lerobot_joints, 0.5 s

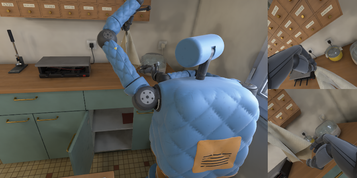R joints 91 -5 -87 111 0 -99 166, 507 183 1036, 57 80 -20, 82 -58 3, 34, tips 17 22 124, 26 72 125, 6 72 125, -15 72 121. L joints -31 146 84 73 80 -95 53, 613 275 1286, 20 8 -98, -92 -34 -21, 0, tips 15 -39 125, 24 -51 125, 6 -47 124, -13 -48 121. Torso joints 236. Camera -451 408 1462, 84 -16 -51, -16 -99 5
{"right_j1.pos": 91.3, "right_j2.pos": -4.8, "right_j3.pos": -86.9, "right_j4.pos": 111.3, "right_j5.pos": -0.4, "right_j6.pos": -99.3, "right_j7.pos": 165.7, "right_grip.pos": 35, "right_thumb_x.pos": 17.0, "right_thumb_y.pos": 21.8, "right_thumb_z.pos": 123.8, "right_index_x.pos": 25.8, "right_index_y.pos": 72.0, "right_index_z.pos": 124.7, "right_middle_x.pos": 5.6, "right_middle_y.pos": 71.9, "right_middle_z.pos": 125.1, "right_ring_x.pos": -14.8, "right_ring_y.pos": 72.2, "right_ring_z.pos": 121.1, "left_j1.pos": -30.7, "left_j2.pos": 146.4, "left_j3.pos": 84.5, "left_j4.pos": 73.1, "left_j5.pos": 80.3, "left_j6.pos": -95.0, "left_j7.pos": 52.6, "left_grip.pos": 0, "left_thumb_x.pos": 15.3, "left_thumb_y.pos": -39.2, "left_thumb_z.pos": 124.6, "left_index_x.pos": 23.8, "left_index_y.pos": -50.7, "left_index_z.pos": 124.9, "left_middle_x.pos": 5.6, "left_middle_y.pos": -46.8, "left_middle_z.pos": 124.2, "left_ring_x.pos": -12.6, "left_ring_y.pos": -47.8, "left_ring_z.pos": 121.0, "t1.pos": 236.3}

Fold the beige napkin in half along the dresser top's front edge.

{"right_j1.pos": 86.7, "right_j2.pos": -15.9, "right_j3.pos": -86.5, "right_j4.pos": 88.3, "right_j5.pos": -6.5, "right_j6.pos": -91.8, "right_j7.pos": 167.1, "right_grip.pos": 35, "right_thumb_x.pos": 17.1, "right_thumb_y.pos": 21.5, "right_thumb_z.pos": 123.9, "right_index_x.pos": 25.6, "right_index_y.pos": 71.8, "right_index_z.pos": 125.2, "right_middle_x.pos": 5.6, "right_middle_y.pos": 71.8, "right_middle_z.pos": 125.1, "right_ring_x.pos": -15.3, "right_ring_y.pos": 72.1, "right_ring_z.pos": 121.2, "left_j1.pos": -30.6, "left_j2.pos": 146.5, "left_j3.pos": 84.5, "left_j4.pos": 73.0, "left_j5.pos": 80.3, "left_j6.pos": -95.1, "left_j7.pos": 52.6, "left_grip.pos": 1, "left_thumb_x.pos": 18.2, "left_thumb_y.pos": -56.2, "left_thumb_z.pos": 118.9, "left_index_x.pos": 22.8, "left_index_y.pos": -39.4, "left_index_z.pos": 121.2, "left_middle_x.pos": 5.6, "left_middle_y.pos": -44.6, "left_middle_z.pos": 123.0, "left_ring_x.pos": -13.1, "left_ring_y.pos": -47.7, "left_ring_z.pos": 121.1, "t1.pos": 235.8}
